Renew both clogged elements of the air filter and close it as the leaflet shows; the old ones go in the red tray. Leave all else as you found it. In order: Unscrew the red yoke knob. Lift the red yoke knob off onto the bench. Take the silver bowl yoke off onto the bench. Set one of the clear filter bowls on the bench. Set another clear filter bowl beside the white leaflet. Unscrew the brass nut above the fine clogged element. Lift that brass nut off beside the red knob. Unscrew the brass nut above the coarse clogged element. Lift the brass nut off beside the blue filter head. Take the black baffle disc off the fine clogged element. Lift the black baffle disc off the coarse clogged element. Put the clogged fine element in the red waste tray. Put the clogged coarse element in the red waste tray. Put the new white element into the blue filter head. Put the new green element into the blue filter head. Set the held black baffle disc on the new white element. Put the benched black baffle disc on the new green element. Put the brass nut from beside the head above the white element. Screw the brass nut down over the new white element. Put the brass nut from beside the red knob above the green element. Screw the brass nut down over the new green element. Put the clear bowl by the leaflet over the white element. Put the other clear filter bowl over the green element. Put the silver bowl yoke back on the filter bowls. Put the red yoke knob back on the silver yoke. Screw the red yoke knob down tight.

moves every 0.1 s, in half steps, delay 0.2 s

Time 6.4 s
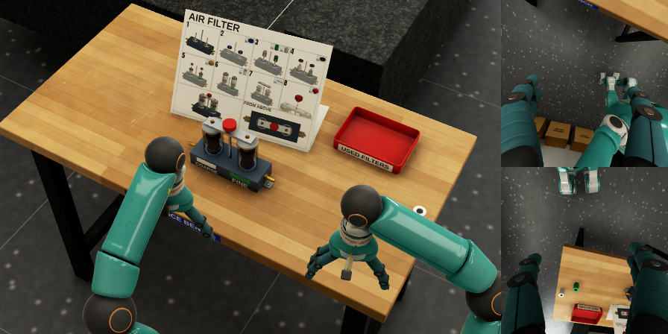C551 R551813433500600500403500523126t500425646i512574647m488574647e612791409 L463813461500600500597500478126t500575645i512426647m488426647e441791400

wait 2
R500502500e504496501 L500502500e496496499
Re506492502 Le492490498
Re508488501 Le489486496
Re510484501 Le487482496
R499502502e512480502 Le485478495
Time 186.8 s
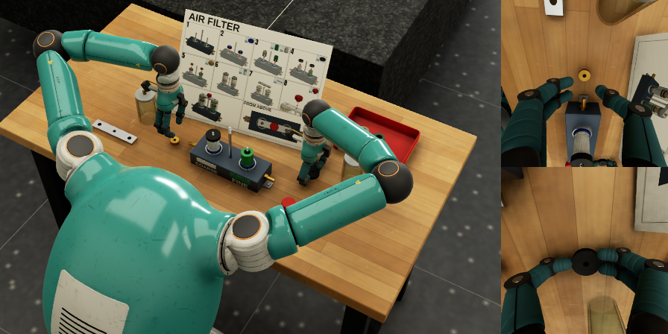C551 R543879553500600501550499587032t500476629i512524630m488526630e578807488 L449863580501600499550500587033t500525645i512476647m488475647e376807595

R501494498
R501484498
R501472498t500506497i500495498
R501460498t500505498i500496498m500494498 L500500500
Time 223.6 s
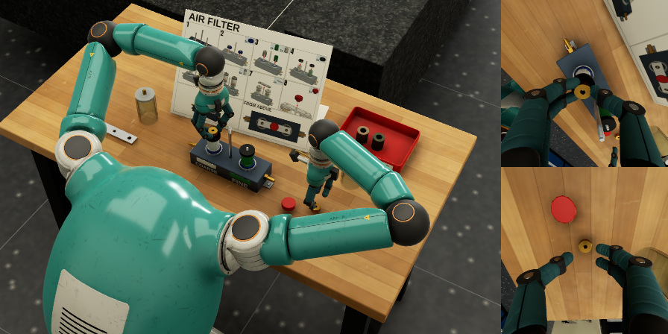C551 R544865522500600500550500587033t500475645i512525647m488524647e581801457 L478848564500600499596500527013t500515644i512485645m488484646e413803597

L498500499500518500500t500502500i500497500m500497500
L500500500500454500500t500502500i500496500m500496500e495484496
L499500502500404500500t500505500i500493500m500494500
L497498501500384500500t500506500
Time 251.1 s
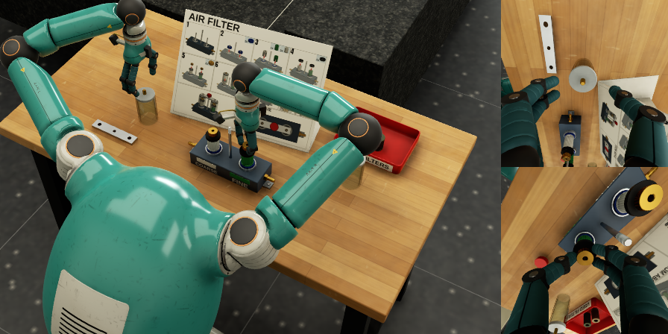C551 R501848550500600500456500590018t500482645i512517646m488517646e561791507 L429843604501600500550500586074t500546646i512455646m488455646e359803585

R498502499500596500500t500532483i500475489m500475489
R497500501500616500500t500532482i500476489m500475488e490472491
R497500501500620500500m500475488
R499500502500622500500i500477489m500474487
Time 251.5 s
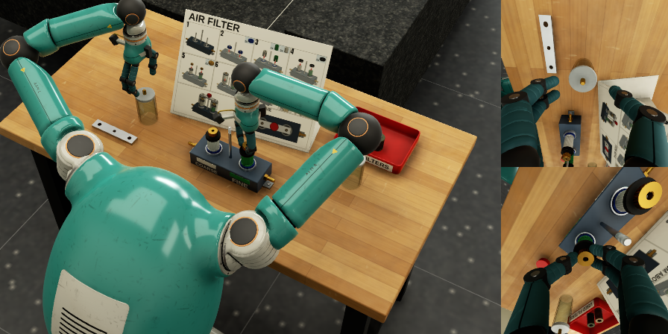C551 R500848550500600500496500600013t500484645i512514646m488516646e560787506 L429842604501600500550500586074t500546646i512455646m488455646e359803585

R499500502500622500500t500529483i500479490m500475488e488472490
R499500502500620500500t500528484i500480491m500476489
R500498500500620500500t500522490i500485494m500482493e487470488
R500498500500620500500t500508497i500495498m500493498
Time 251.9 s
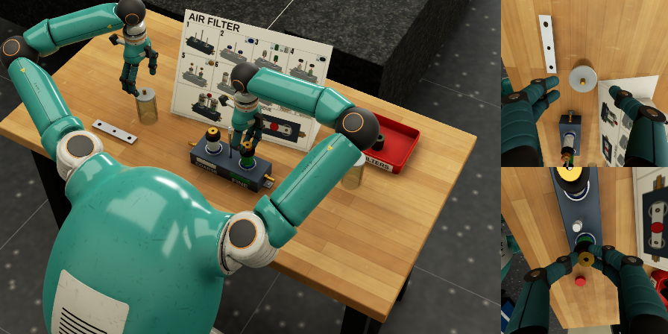C551 R500848551500600500576500566013t500485645i512513645m488516646e558782505 L429843604501600500550500586074t500546646i512455646m488455646e359803585

R500498500500612500500t500499500i500501500m500501500
R500500500500570500500t500498500i500502500m500502500e490480493
R500500500500518500500t500497500i500502500m500503500
R499500497500454500500t500497500i500503500m500504500
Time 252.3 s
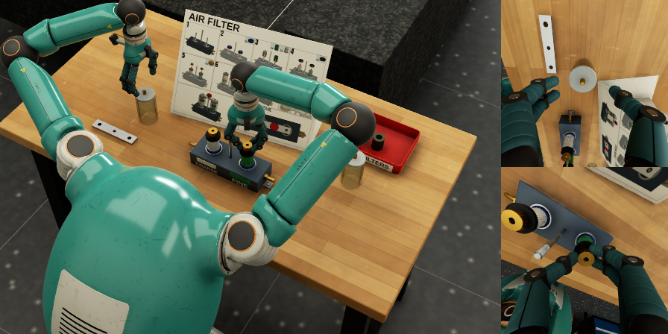C551 R500848551500600500599500489017t500483645i512516646m488517647e555777503 L429842604501600500550500586074t500546646i512455646m488455646e359803585

R499500497500406500500t500493500i500507500m500507500
R501500498500384500500t500494500i500508500m500505500e516528509
R503500499500380500500i500506500
R501500498500380500500i500502500e512526508
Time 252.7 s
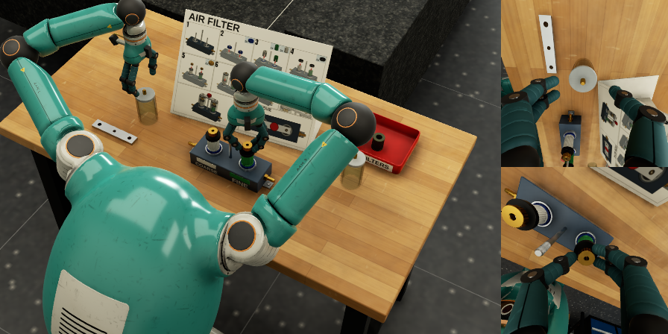C551 R500848551500600500595500530027t500477645i512521646m488523647e557780504 L429843604501600500550500586074t500546646i512455646m488455646e359803585

R500502500500380500500
R502500501500378500500
R503500499500378500500t500503500i500496500m500495500e510524507
R503500499500380500500t500511500i500489500m500489500
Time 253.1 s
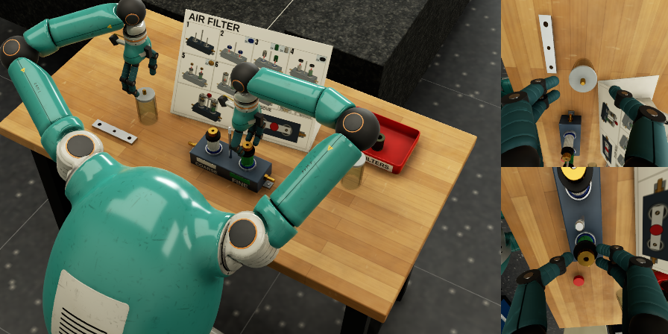C551 R500848551500600500536500593033t500475645i512525646m488524647e560787506 L429843604501600500550500586074t500546646i512455646m488455646e359803585

R500500500500388500500t500509498i500494499m500492498
R500502500498430499500t500501500i500498500m500497499
R499500502500482500500t500501500i500498500m500498500
R500500500500546500500t500516494i500488496m500487496e493484496
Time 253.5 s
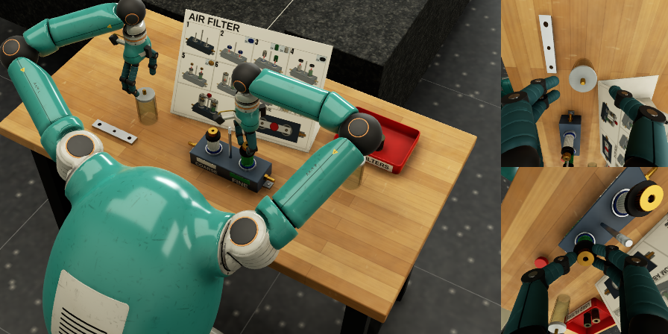C551 R500848550500600500456500590018t500482645i512517646m488517646e562792508 L429843604501600500550500586074t500546646i512455646m488455646e359803585

R498500499500596500500t500531485i500476490m500476490
R496500501500616500500t500533480i500474487m500473486
R497498501500620500500t500528484i500479490m500476488e488470490
R497498501500620500500t500529483i500478490m500474488
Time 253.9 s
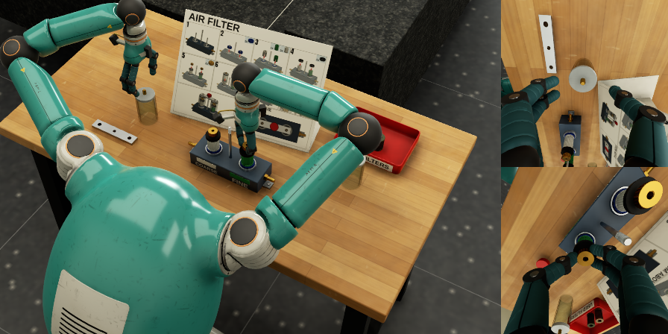C551 R500848550500600500496500600014t500484645i512515645m488515646e560788507 L429842604501600500550500586074t500546646i512455646m488455646e359803585

R497498501500620500500t500531481i500476488m500472486
R499498502500622500500e487470489
R499498502500622500500t500524487i500482492m500479490
R499498502500620500500t500509497i500494498m500492498
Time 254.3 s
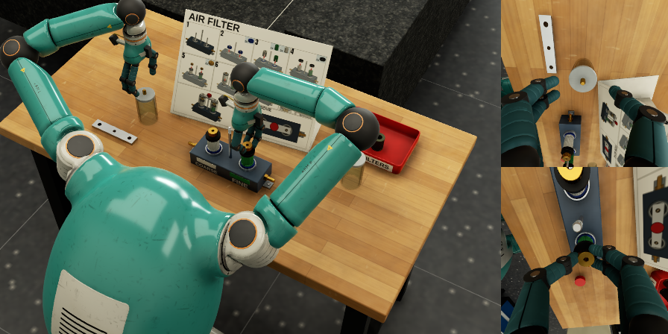C551 R500848551500600500575500566013t500485644i512514645m488515646e558782505 L429842604501600500550500586074t500546646i512455646m488455646e359803585

R501498503500612500500t500499500i500501500m500501500e487472489
R500498500500570500500t500498500i500502500m500502500
R500498500500518500500t500497500i500503500m500503500
R501500498500454500500t500497500i500503500m500503500
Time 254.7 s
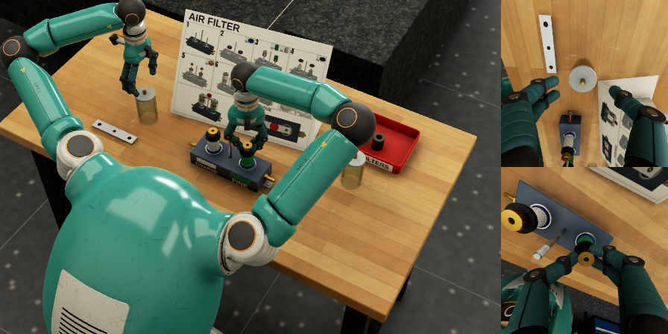C551 R500848551500600499599500489017t500482645i512516646m488517647e555776503 L429842604501600500550500587074t500546646i512455646m488455646e359802584

R501500498500406500500t500493500i500506500m500506499
R501502498500384500500i500506501m500505500e514526509
R501502498500380500500t500496501
R501500498500378500500
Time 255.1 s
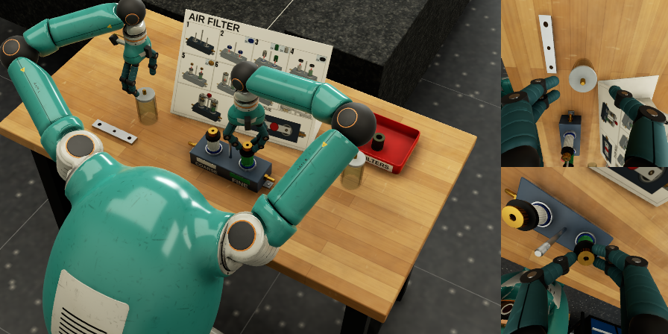C551 R500848551500600500595500530027t500478645i512521646m488522646e557781504 L429843604501600500550500586074t500546646i512455646m488455646e359803585

R501500498500378500500e512526508
R502500501500380500500
R502500501500380500500t500504500i500496500m500496500
R502500501500380500500t500508500i500492500m500492500e510528509
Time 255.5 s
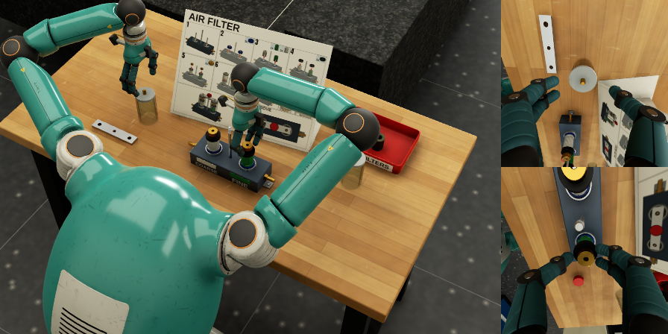C551 R500848550500600500536500593032t500475646i512524647m488524647e560786506 L429843604501600500550500586074t500546646i512455646m488455646e359803585

R500500500500388500500t500510497i500492498m500492498
R501500498500428500500t500503500i500497500m500498500
Rt500499500i500495500m500496500
R500500500500496500500t500509497i500493498m500493498
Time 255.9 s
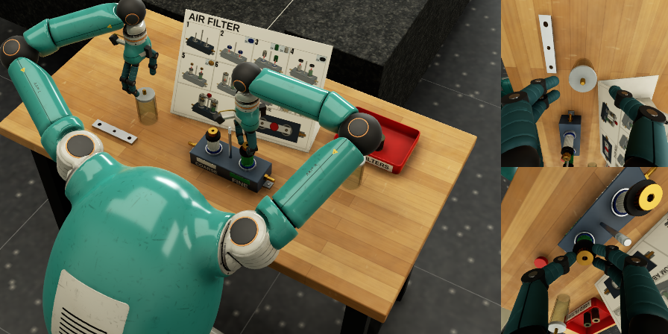C551 R500848550500600500456500590019t500482645i512517646m488517646e562792508 L429842604501600500550500586074t500546646i512455646m488455646e359803585

Rt500524488i500482492m500482492
R500500500498508499500t500528486i500480491m500480491
R500500500500550500500t500525487i500482492e496482492
R500500500500594500500t500525487i500482492m500480491
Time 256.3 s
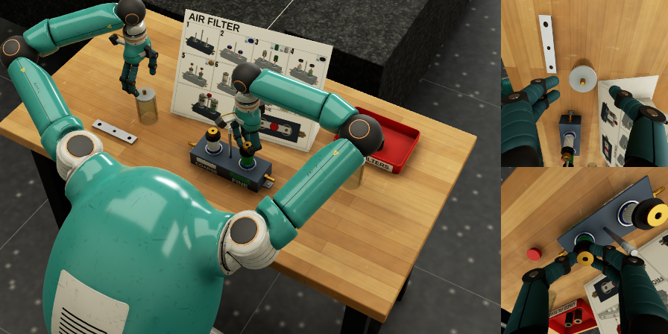C551 R500848550500600500452500588014t500484644i512514645m488515645e562792508 L429842604501600500550500586074t500546646i512455646m488455646e359803585

R500498500500616500500t500527486i500481492m500479491
R499498502500622500500t500530483i500478490m500476489e488470490
R499498502500622500500t500533480i500475488m500473487
R499498502500622500500t500534479i500474487m500472486
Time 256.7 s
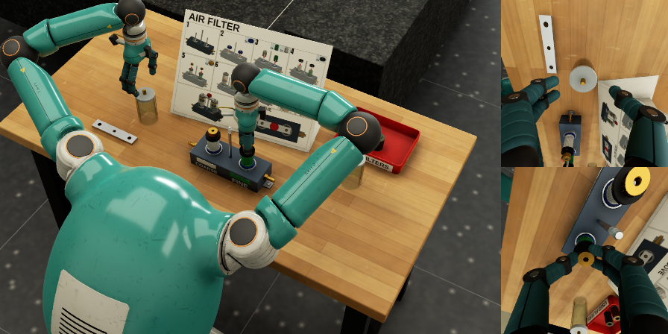C551 R500848550500600500517500598013t500484644i512514645m488515645e560786506 L429843604501600500550500587074t500546646i512455646m488455646e359803585

R500500500500622500500i500475487e487470489
R500500500500620500500t500526486i500481492m500478491
R500500500500620500500t500509497i500493498m500492498
R500500500500612500500t500499500i500501500m500501500e485472489
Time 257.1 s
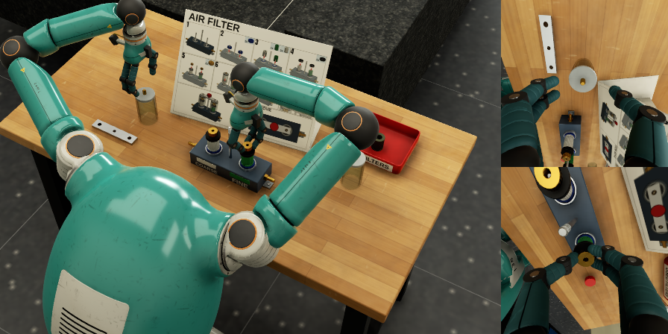C551 R500848551500600500593500538013t500484644i512513645m488516645e557780504 L429842604501600500550500586074t500546646i512455646m488455646e359803585

R499500497500572500500t500498500i500502500m500502500
R499500497500518500500t500497500i500503500m500503500
R499500497500454500500t500497500i500503500m500504500
R499500496500404500500t500494500i500507500m500506500
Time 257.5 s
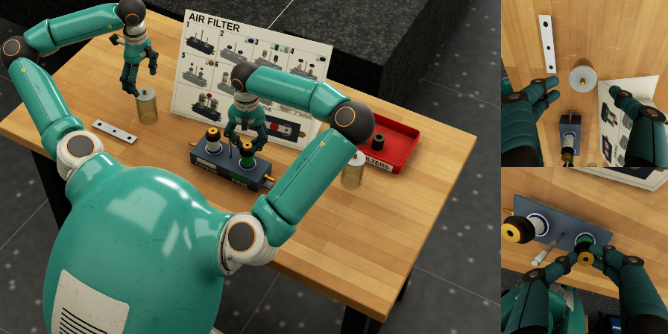C551 R500848551500600500599500485018t500482645i512516646m488518646e555777502 L429843604501600500550500586074t500546646i512455646m488455646e359803585

R499500497500384500500i500508500e514524509
R501500498500380500500t500496500i500507500
R502500501500380500500t500498501i500503501
R502502501498380499500e512526510
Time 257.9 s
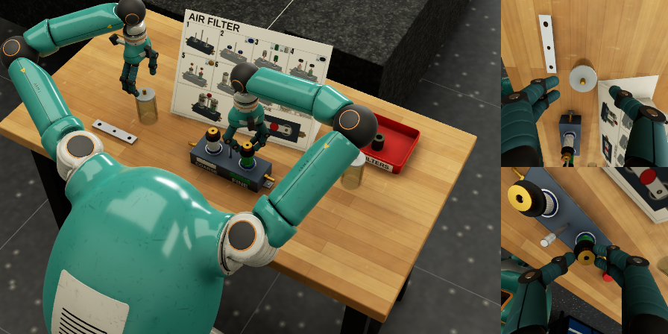C551 R500848551500600500586500551030t500476645i512523646m488524646e558782504 L429842604501600500550500586074t500546646i512455646m488455646e359803585

R502500501498380499500
R502500501500380500500t500503500i500496500m500497500
R502502501500378500500t500511500i500488500m500489501e510528509
R502502501500386500500t500509498i500492498m500494499
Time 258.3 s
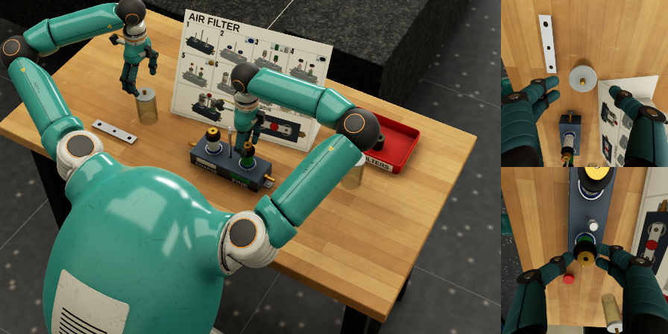C551 R500848551500600500515500599033t500475645i512525647m488524646e561788507 L429842604501600500550500586074t500546646i512455646m488455646e359803585

R500500500500430500500t500502500i500497500m500498500
R500500500500484500500t500502500i500498500m500497500
R500500500500546500500t500517494i500487496m500487496
R500500500500594500500t500530484i500476490m500476490e492476491
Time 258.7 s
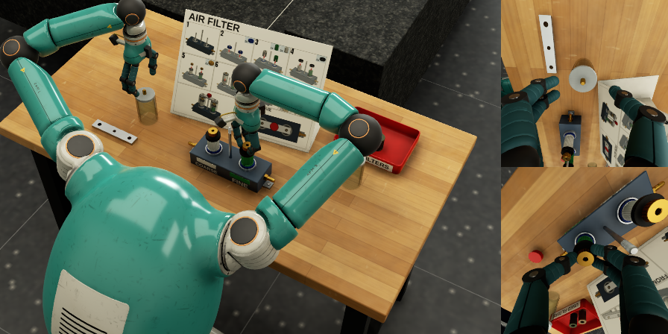C551 R500848550500600500453500588020t500481645i512517646m488518646e562792508 L429842604501600500550500586074t500546646i512455646m488455646e359803585

R497498501500616500500t500536477i500471485m500471485
R497498501500620500500t500533480i500475487m500474487
R499498502500620500500t500531482i500477488m500475488e488470490
R499496502500620500500t500529484i500478490
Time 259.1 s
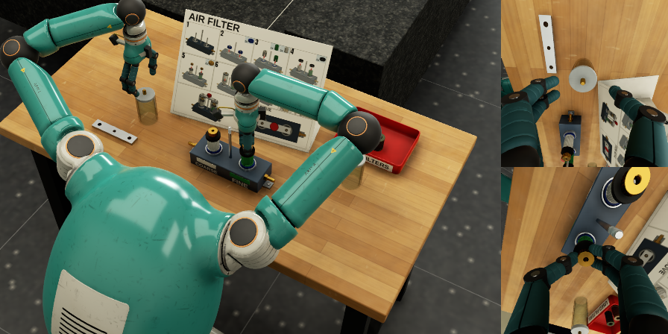C551 R500848550500600500518500598013t500484644i512513646m488515646e560787506 L429842604501600500550500586074t500546646i512455646m488455646e359803585

R499496502500622500500i500479490m500476489
R499496502500622500500t500522489i500484493m500482492e487470489
R499496502500620500500t500508497i500494498m500493498
R498496499500612500500t500499500i500501500m500501500
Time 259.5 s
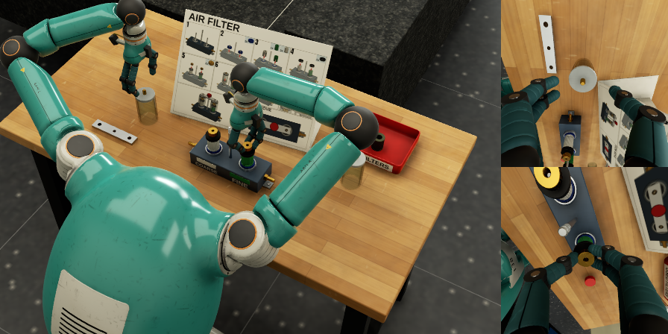C551 R500848551500600500588500547013t500484644i512513646m488515646e557781504 L429842604501600500550500587074t500546646i512455646m488455646e359803585

R498498499500570500500t500498500i500502500m500502500e490480491
R498498499500518500500t500497500i500502500m500503500
R498498499500454500500t500496499i500503499m500503499
R501500498500406500500t500494500i500507499m500506499
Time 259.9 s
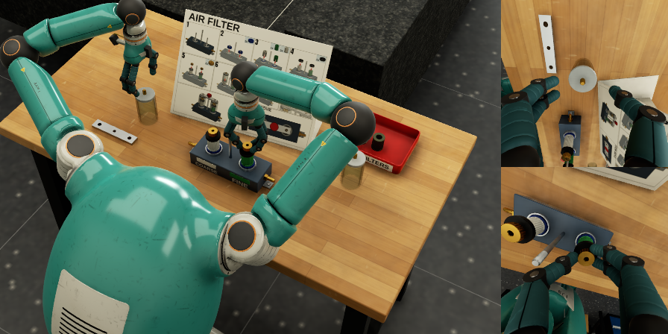C551 R500848551500600500599500486019t500482645i512517646m488518647e555777503 L429843604501600500550500586074t500546646i512455646m488455646e359803585

R501502498500384500500i500508500m500506500e516528509
R501500498500380500500t500496501i500506501
R503500499500378500500i500502501m500501501e513524506
R503502499500380500500
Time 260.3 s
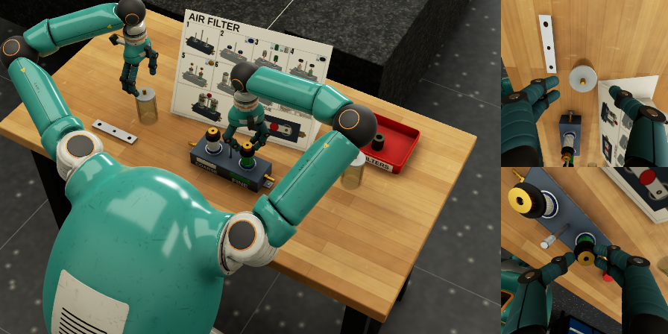C551 R500848551500600500586500551030t500477645i512524646m488524646e558782505 L429842604501600500550500586074t500546646i512455646m488455646e359803585

R503500499500380500500
R503500499500378500500t500504500i500496500m500496500e512530510
R502502501500378500500t500510500i500489500m500489500
R502502501500388500500t500509497i500492498m500492498e506522508
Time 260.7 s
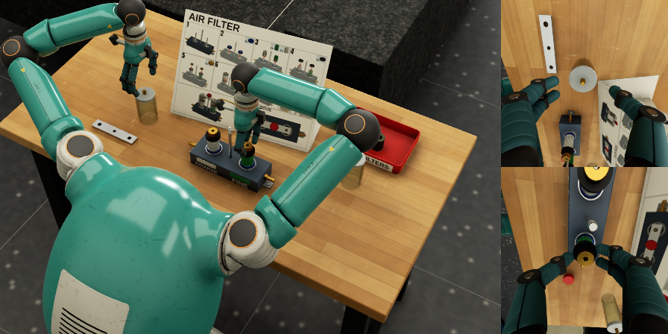C551 R500848551500600500515500599032t500475645i512524647m488524647e561788507 L429842604501600500550500586074t500546646i512455646m488455646e359803585

R500500500500430500500t500502500i500497500m500497500
R499498502500482500500t500504499i500497499m500496499
R499498502500546500500t500519493i500485495m500486495
R498500499500596500500t500533482i500475488m500474488
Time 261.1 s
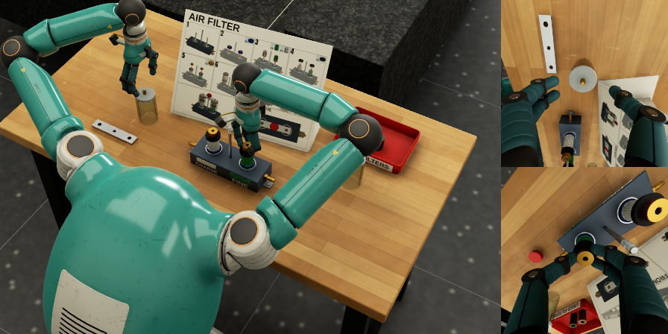C551 R500848551500600500452499588020t500481645i512517646m488517646e562791508 L429843604501600500550500586074t500546646i512455646m488455646e359803585

R496500501500616500500t500537476i500472485m500472485e490470491
R497498501500620500500t500534479i500474487m500473487
R497498501500620500500t500533480i500475488
R497498501500622500500i500476489e488472490
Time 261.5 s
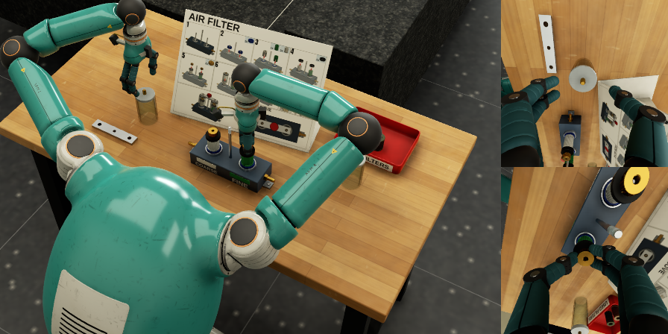C551 R500848550500600500518500598013t500484644i512513645m488515646e560786506 L429842604501600500550500587074t500546646i512455646m488455646e359803585

R497498501500622500500t500532481
R497498501500620500500t500525487i500482492m500479491e487470489
R499498502500620500500t500509497i500493498m500492498
R499498502500612500500t500499500i500501500m500501500e485470489
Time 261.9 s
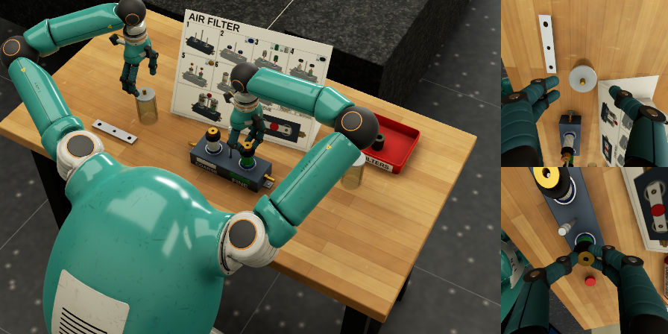C551 R500848551501600500588500547013t500484644i512514645m488515646e557781504 L429843604501600500550500586074t500546646i512455646m488455646e359803585

R500498500500570500500t500498500i500502500m500502500
R500500500500518500500t500497499i500502499m500503499
R498500499500454500500t500496499i500503499m500503499
R499500497500406500500t500493501i500506500m500507500
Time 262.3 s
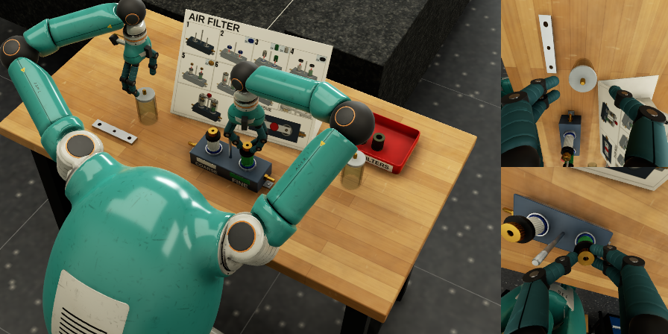C551 R500848551501600500599499486019t500482645i512517646m488518647e555777503 L429843604501600500550500586074t500546646i512455646m488455646e359803585

R501500498500384500500t500495501i500507500m500507500e517526507
R501500498500380500500t500496501i500506501
R501500498500378500500i500503501m500501501
R503502499500378500500e512528508
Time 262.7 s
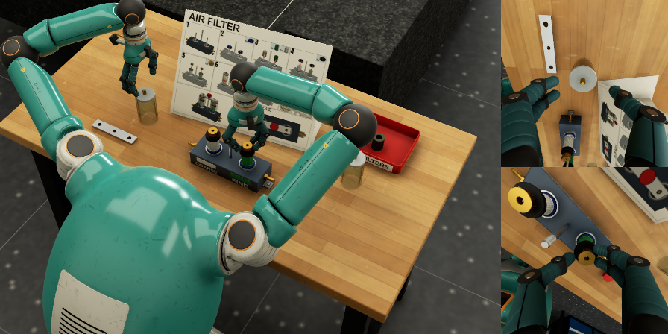C551 R500848551501600500586500551031t500476645i512523646m488524646e558782505 L429842604501600500550500586074t500546646i512455646m488455646e359802584

R503500499500380500500m500499500
R503500499500380500500t500503500i500496500m500496500
R502500501498380499500t500511501i500488500m500488500e510526509
R502502501498388499500t500509498i500493498m500492498
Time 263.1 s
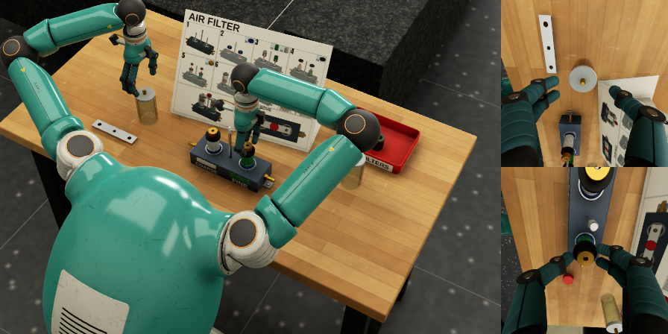C551 R500848550500600501515499599033t500475645i512525647m488524647e561789507 L429843604501600500550500586074t500546646i512455646m488455646e359803585

R500500500500430500500t500502500i500498500m500497500
R500500500500474500500t500503499i500498499m500497499
Rt500518493i500487496m500486496
R500500500500500500500t500531484i500476490m500475489
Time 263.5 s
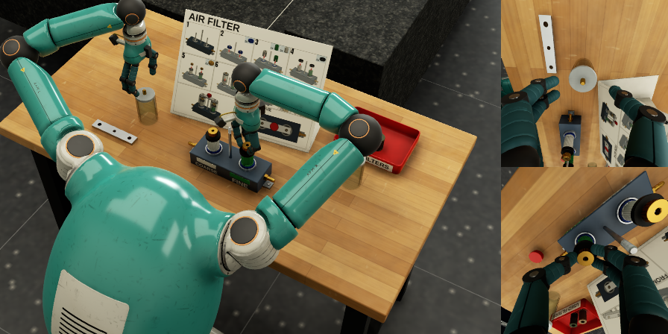C551 R500848550500600500452500588020t500481645i512518646m488518646e562792508 L429842604501600500550500586074t500546646i512455646m488455646e359803585

R500500500500508500500t500537477i500471486m500470485
R499500502500550500500t500532481i500477489m500474487e495484494
R499500502500594500500t500526486i500483492m500478490
R499500502500616500500i500482492
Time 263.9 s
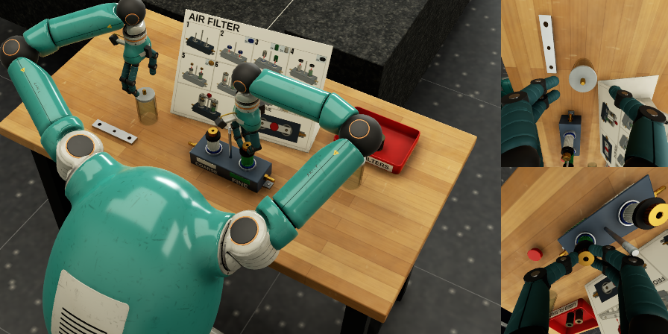C551 R500848550500600500457500590013t500485644i512513645m488516646e561791508 L429842604501600500550500586074t500546646i512455646m488455646e359803585

R499500502500622500500t500529484i500481491m500476489e488470490
R499500502500622500500t500529483i500480490m500475488
R499500502500622500500i500480491
R499500502500622500500t500528484i500481491m500476489e488472490
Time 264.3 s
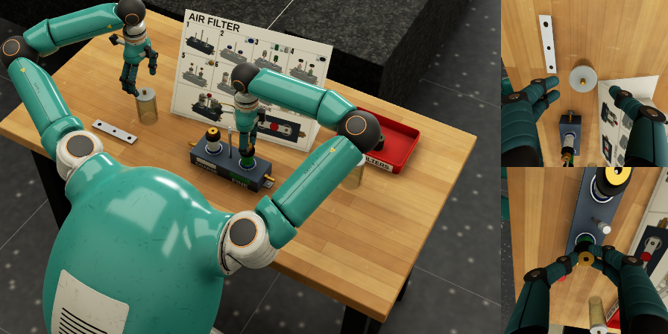C551 R500848550500600500539500592013t500485645i512513645m488516646e559785506 L429843604501600500550500586074t500546646i512455646m488455646e359803585

R499500502500620500500t500522489i500485494m500481492
R499500502500620500500t500508497i500495498m500493498
R500500500500614500500t500499500i500501500m500501500e485470489
R500500500500572500500t500498500i500502500m500502500
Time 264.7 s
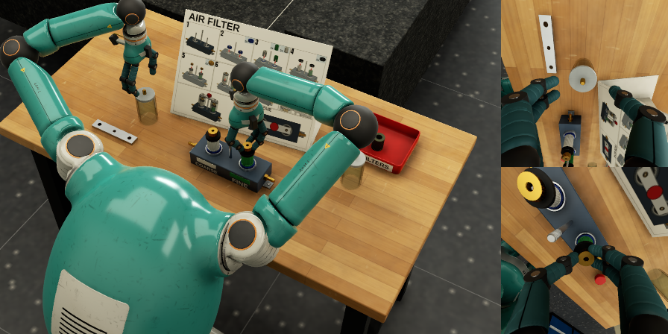C551 R500848551500600500596500527013t500484644i512514645m488516646e557780504 L429842604501600500550500586074t500546646i512455646m488455646e359803585

R498500499500518500500t500497500i500502500m500503500
R499500497500454500500t500496500i500503500m500504500
R499500497500404500500t500493500i500507500m500506500
R501500498500384500500i500508501e514526509
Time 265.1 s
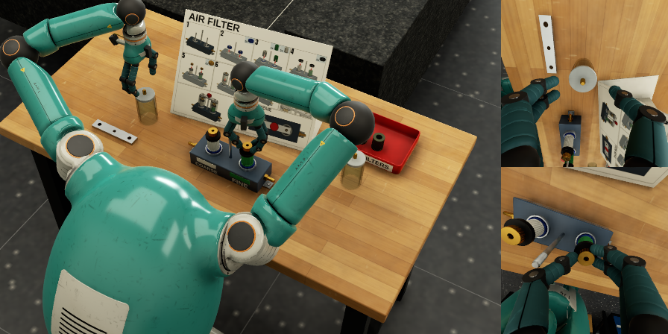C551 R500848551500600500600500491020t500481645i512517646m488519647e556778503 L429843604501600500550500586074t500546646i512455646m488455646e359803585

R501500498500380500500
R503498499500380500500t500498501i500503501
R503500499500380500500e512526508
R502500501500380500500
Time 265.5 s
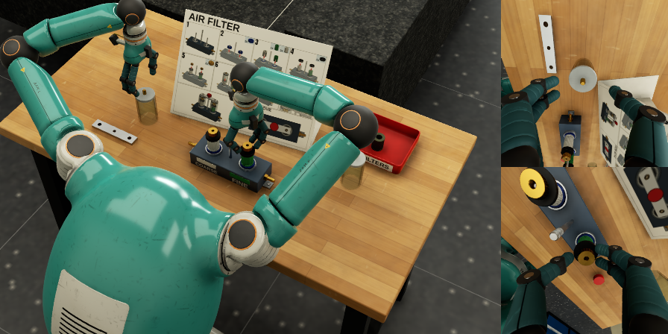C551 R500848551500600500573500569032t500475645i512525647m488524647e559784505 L429842604501600500550500586074t500546646i512455646m488455646e359803585

R502500501500378500500t500504500i500495500m500496500
R502500501500378500500t500511500i500488500m500489500e508526509
R502500501500388500500t500510497i500492498m500492498
R503500499498430499500t500503500i500497500m500498500
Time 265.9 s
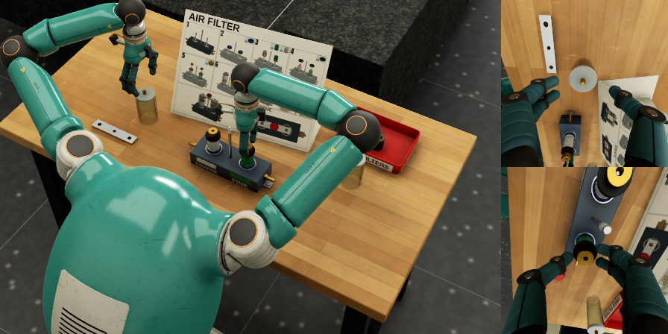C551 R500848551500600500492500600030t500476646i512523647m488523647e561790507 L429843604501600500550500586074t500546646i512455646m488455646e359803585

R502502501500482500500t500503499i500497499m500498499
R499502502500546500500t500518493i500486495m500487496
R498500499500596500500t500531483i500475489m500476490e494478492
R498500499500616500500t500530483i500476489m500477490
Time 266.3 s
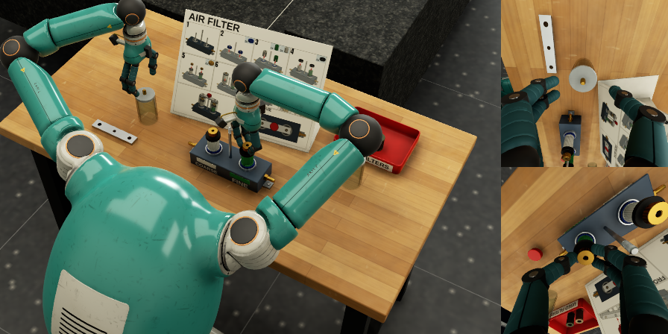C551 R500848550500600500457500590018t500482645i512517646m488517646e562791508 L429842604501600500550500586074t500546646i512455646m488455646e359803585

R497500501500620500500t500527485i500479490m500480491e489468488
R497498501500622500500t500529484i500478490m500478490
R497498501500622500500t500531481i500476488m500475488
R499498502500620500500t500532480i500475487m500474487e488470490
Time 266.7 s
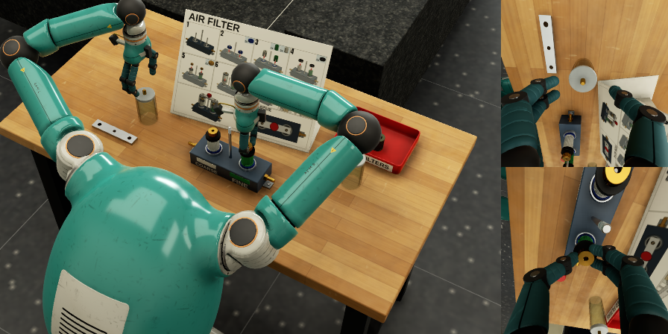C551 R500848550500600500540500592013t500484644i512514646m488515645e559785506 L429843604501600500550500586074t500546646i512455646m488455646e359803585

R499498502500620500500t500525487i500480492m500480492
R500498500500620500500t500509497i500493498m500493498
R500496500500612500500t500499500i500501500m500501500e485472489
R500498500500570500500t500498500i500502500m500502500
